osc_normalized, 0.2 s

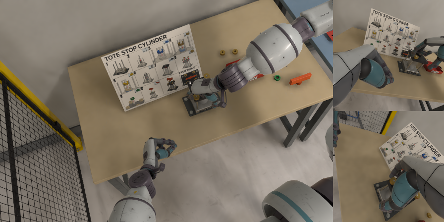R 666 98 150, -1 0 -100, 85 53 -1, 55, tips 22 8 153, 22 111 154, 9 54 93. L 578 316 141, 2 -77 -64, -100 -3 0, 0, tips 25 -49 153, 25 -64 155, 9 -56 79. Base. Camera 121 444 1350, 44 -14 -89, -52 -85 -12

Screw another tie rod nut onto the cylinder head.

[0.028, -0.107, -0.002, 0.000, 0.000, 0.000, 0.07, 0.000, 0.000, 0.000, 0.000, 0.000, 0.000, 0.000, 0.000, 0.000, 0.000, 0.000, 0.000, 0.000, 0.000, 0.000, 1.00, 0.000, 0.000, 0.000, 0.000, 0.000, 0.000, 0.000, 0.000, 0.000, 0.000, 0.000, 0.000]
